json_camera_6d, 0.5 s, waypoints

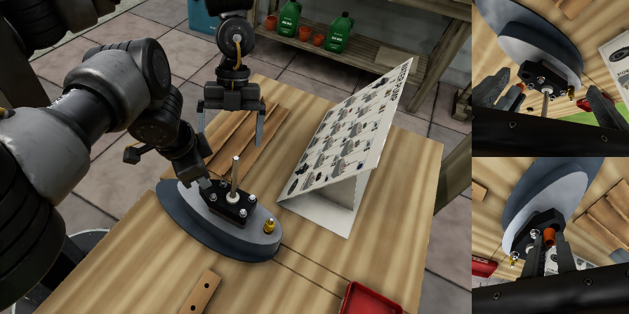R -67 44 603, 24 52 82, -37 -73 57, 16. L -13 -38 643, -4 91 42, 100 3 4, 110. Base. Camera 1468, 5 -63 -77
{"right": {"position": [-0.067, 0.044, 0.603], "rotation": [-0.896, 0.444, -0.018, -0.374, -0.732, 0.569], "gripper": 0.016}, "left": {"position": [-0.013, -0.038, 0.643], "rotation": [-0.027, -0.424, 0.905, 0.999, 0.029, 0.043], "gripper": 0.110}, "base": [0.000, 0.000, 0.000]}

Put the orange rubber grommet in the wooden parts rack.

{"right": {"position": [-0.115, 0.105, 0.577], "rotation": [-0.896, 0.443, -0.020, -0.375, -0.733, 0.568], "gripper": 0.000}, "left": {"position": [-0.013, -0.038, 0.642], "rotation": [-0.027, -0.425, 0.905, 0.999, 0.029, 0.043], "gripper": 0.110}, "base": [0.000, 0.000, 0.000]}
